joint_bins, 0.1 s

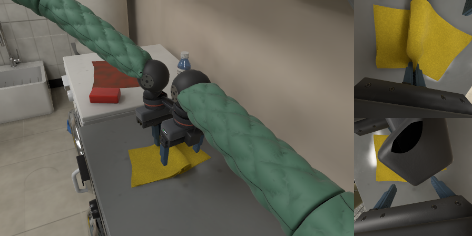R joints 86 6 -89 96 86 -83 -6, 655 271 73, -2 13 -99, 99 11 0, 90. L joints -50 118 31 119 101 -55 -40, 642 391 28, 2 -14 -99, -99 -11 0, 4. Torso joints 621. Camera 409 -194 560, 36 73 -58, 90 -43 3

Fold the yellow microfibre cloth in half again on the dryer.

128 127 128 127 128 128 128 209 129 127 127 128 128 127 127 0 128
